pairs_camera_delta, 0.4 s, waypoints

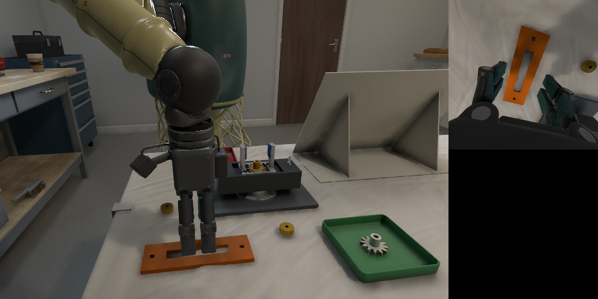R -44 126 436, 1 93 37, -14 -37 92, 72. Base. Camera 334, -1 -93 -37

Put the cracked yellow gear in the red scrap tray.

position x=+25 y=-90 z=+8 | base forward=+0 left=+0 turn_left=+0.0
